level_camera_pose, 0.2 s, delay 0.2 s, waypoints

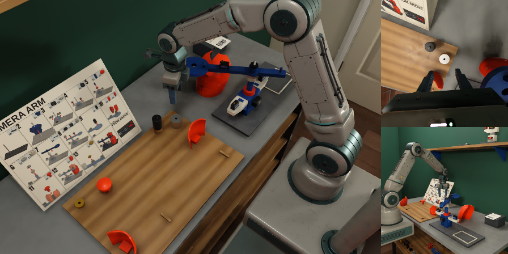R -49 772 761, 0 100 0, 24 0 97, 54. Base. Camera 946, 0 78 63, 100 0 0
R488693440500600500524500597054 B500500500

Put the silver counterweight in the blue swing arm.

R488713440500600500522500597054
